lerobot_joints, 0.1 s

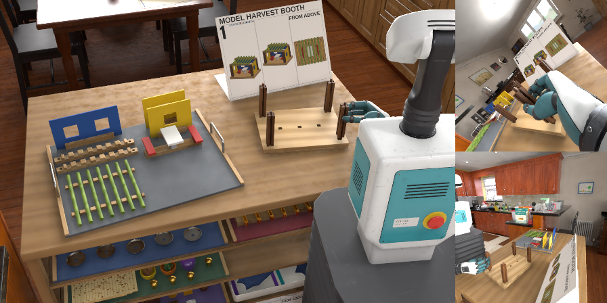R joints 14 8 100 84 -54 18, 533 -44 118, 0 100 -5, 99 0 13, 16, tips 15 29 124, 21 60 125, 4 59 125, -12 58 121, -27 57 109. Torso joints 355. Base. Camera -765 419 1076, 77 -5 -64, -8 -100 -2
{"j1.pos": 13.6, "j2.pos": 7.7, "j3.pos": 100.2, "j4.pos": 84.1, "j5.pos": -53.9, "j6.pos": 18.1, "grip.pos": 16, "thumb_x.pos": 14.7, "thumb_y.pos": 28.9, "thumb_z.pos": 124.4, "index_x.pos": 20.5, "index_y.pos": 60.4, "index_z.pos": 125.2, "middle_x.pos": 4.2, "middle_y.pos": 58.9, "middle_z.pos": 125.1, "ring_x.pos": -12.3, "ring_y.pos": 57.8, "ring_z.pos": 121.4, "little_x.pos": -27.2, "little_y.pos": 57.0, "little_z.pos": 109.0, "t1.pos": 355.0, "forward.pos": 0.0, "left.pos": 0.0, "turn_left.pos": 0.0}

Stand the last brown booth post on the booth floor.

{"j1.pos": 13.5, "j2.pos": 7.9, "j3.pos": 99.8, "j4.pos": 84.5, "j5.pos": -53.9, "j6.pos": 17.5, "grip.pos": 1, "thumb_x.pos": 14.2, "thumb_y.pos": 47.3, "thumb_z.pos": 119.0, "index_x.pos": 20.3, "index_y.pos": 50.8, "index_z.pos": 122.1, "middle_x.pos": 4.5, "middle_y.pos": 51.9, "middle_z.pos": 122.1, "ring_x.pos": -12.6, "ring_y.pos": 55.1, "ring_z.pos": 120.5, "little_x.pos": -27.1, "little_y.pos": 56.9, "little_z.pos": 109.0, "t1.pos": 355.0, "forward.pos": 0.0, "left.pos": 0.0, "turn_left.pos": 0.0}
